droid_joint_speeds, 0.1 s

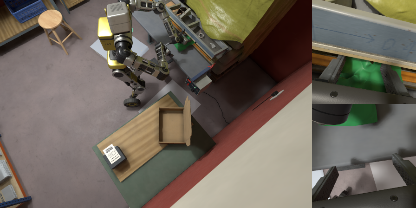R joints 67 21 -104 110 -149 62 -112, 396 39 820, 43 33 -84, 61 -79 0, 100. L joints 71 15 -120 67 -160 74 126, 606 206 794, 72 49 -49, 56 -83 0, 64. Torso joints 427. Base. Camera 234 -942 2233, 2 33 -95, 100 -5 0

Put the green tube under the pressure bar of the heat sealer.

[0.00, 0.00, 0.00, 0.00, 0.00, 0.00, 0.00, 0.09, -0.02, -0.02, 0.00, -0.03, -0.01, -0.01, 0.01, 0.38, 0.000, 0.000, 0.000, 0.00]
